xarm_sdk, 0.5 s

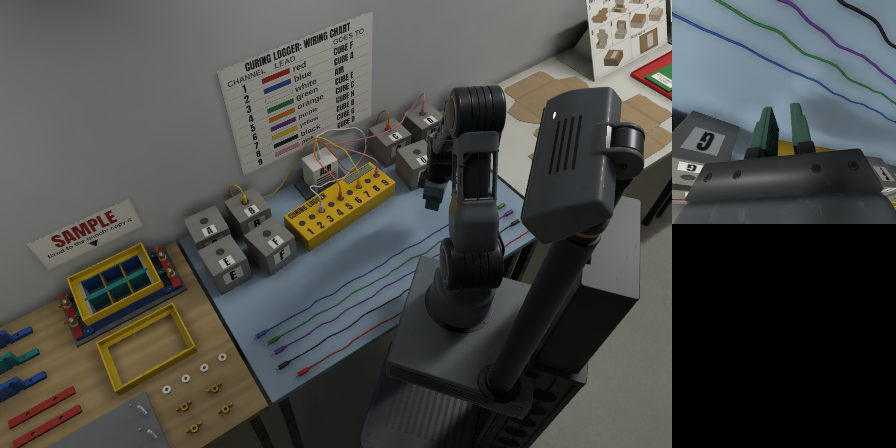R 193 -317 111, 0 7 -100, 0 100 7, 19. Base. Camera 79 667 1242, 24 -57 -78, -94 -34 -4
arm.set_servo_cartesian([192.9, -317.0, 110.6, 175.7, 0.1, -180.0])
arm.set_gripper_position(168)
base.move(0.0, 0.0, 0.0)

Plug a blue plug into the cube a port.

arm.set_servo_cartesian([125.2, -322.5, 103.5, 173.9, -17.5, -168.3])
base.move(0.2, 0.0, 0.0)
